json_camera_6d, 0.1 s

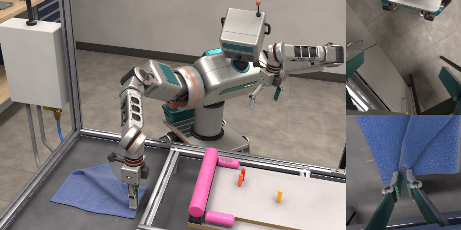R -139 312 1456, -4 87 49, 24 -46 85, 11. L 410 -51 1854, -10 80 59, 85 -24 47, 144. Camera 1831, 4 -86 -51
{"right": {"position": [-0.139, 0.312, 1.456], "rotation": [-0.971, -0.148, 0.188, 0.236, -0.464, 0.854], "gripper": 0.011}, "left": {"position": [0.410, -0.051, 1.854], "rotation": [-0.517, -0.549, 0.656, 0.850, -0.240, 0.469], "gripper": 0.144}}

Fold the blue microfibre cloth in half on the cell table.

{"right": {"position": [-0.141, 0.316, 1.448], "rotation": [-0.971, -0.149, 0.188, 0.236, -0.463, 0.854], "gripper": 0.040}, "left": {"position": [0.410, -0.050, 1.854], "rotation": [-0.517, -0.550, 0.656, 0.850, -0.240, 0.469], "gripper": 0.144}}
